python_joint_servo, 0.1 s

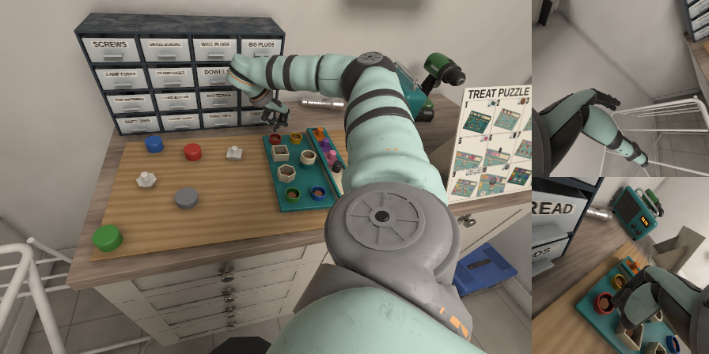R joints 73 85 -80 78 -149 127 -89, 429 -580 73, 0 0 -100, -62 -78 0, 0, tips 17 37 67, 15 40 104, 5 37 63. L joints 115 76 -69 105 126 -108 91, 481 201 369, 0 0 -100, -100 0 0, 81, tips 13 10 103, 18 -89 104, 3 -90 105. Torso joints 271. Base. Head -52 42. Camera 95 -67 490, 39 -58 -72, -78 -62 8
right.servo_j([1.273, 1.487, -1.398, 1.364, -2.606, 2.222, -1.547])
right.gripper.move(0.000)
right.move_thumb(0.017, 0.037, 0.067)
right.move_index(0.015, 0.040, 0.104)
right.move_middle(0.005, 0.037, 0.063)
left.servo_j([2.012, 1.319, -1.196, 1.832, 2.191, -1.885, 1.591])
left.gripper.move(0.081)
left.move_thumb(0.013, 0.010, 0.103)
left.move_index(0.018, -0.089, 0.104)
left.move_middle(0.003, -0.090, 0.105)
torso.move(0.271)
base.move(0.000, 0.000, 0.000)
head.move(-0.899, 0.738)

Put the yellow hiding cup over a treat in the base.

right.servo_j([1.270, 1.544, -1.393, 1.432, -2.601, 2.197, -1.567])
right.move_index(0.015, 0.039, 0.104)
right.move_middle(0.005, 0.036, 0.063)
left.servo_j([2.013, 1.320, -1.196, 1.835, 2.192, -1.885, 1.593])
head.move(-0.897, 0.737)
